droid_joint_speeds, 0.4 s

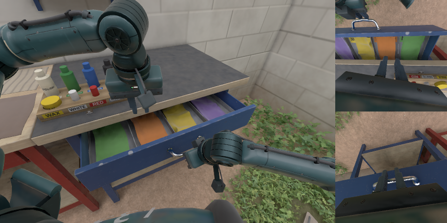R joints 68 24 -90 117 45 -72 51, 399 34 724, 35 34 -87, -70 72 0, 20. L joints 105 50 -81 129 96 -104 107, 365 192 931, 22 13 -97, -48 88 0, 20. Torso joints 243. Base. Head 19 41. Camera 109 27 1178, 71 24 -66, 32 -95 0

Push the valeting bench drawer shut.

[-0.14, -0.20, 0.03, -0.37, -0.45, 0.39, 0.00, 0.82, 0.00, 0.00, 0.00, 0.00, 0.00, 0.00, 0.00, 0.82, 0.000, 0.000, 0.000, 0.000, 0.00, 0.00]
